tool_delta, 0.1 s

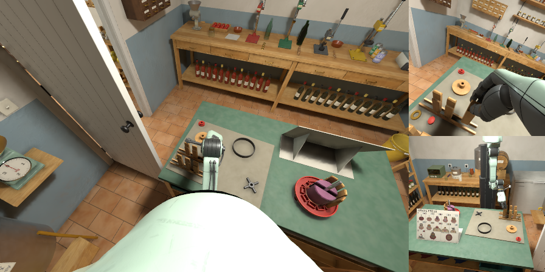R 8 714 457, -24 96 11, 42 0 91, 3, tips 19 45 149, 31 67 150, 8 68 150, -13 51 67. Base. Camera 895, 0 80 59, 100 0 0

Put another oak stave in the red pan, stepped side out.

R458498473501500497497t503526490i497486494m499489494r500500500 B500500500
